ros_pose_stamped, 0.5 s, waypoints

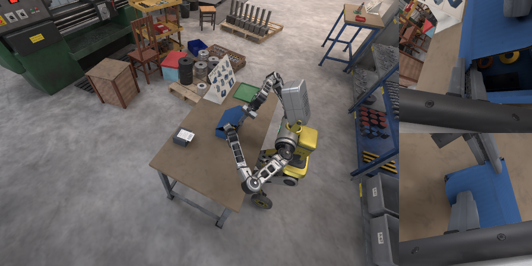R 374 76 197, 33 37 -87, 94 -7 33, 0. L 448 115 159, 41 -81 -42, -71 1 -71, 5. Base. Camera 279 917 1081, 27 -54 -79, -88 -47 2
right_pose: {position: {x: 0.3743, y: 0.0755, z: 0.1970}, orientation: {x: -0.686, y: -0.682, z: -0.256, w: 0.016}}
right_gripper: {position: 0.0000}
left_pose: {position: {x: 0.4480, y: 0.1145, z: 0.1589}, orientation: {x: 0.458, y: -0.708, z: 0.535, w: 0.055}}
left_gripper: {position: 0.0045}
base: {forward: 0.0000, left: 0.0000, turn_left: 0.000}

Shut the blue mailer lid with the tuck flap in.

right_pose: {position: {x: 0.3901, y: 0.0768, z: 0.1488}, orientation: {x: -0.686, y: -0.673, z: -0.272, w: 0.037}}
left_pose: {position: {x: 0.4432, y: 0.1150, z: 0.1527}, orientation: {x: 0.438, y: -0.707, z: 0.555, w: 0.025}}
left_gripper: {position: 0.0000}
base: {forward: -0.0005, left: 0.0000, turn_left: 0.000}
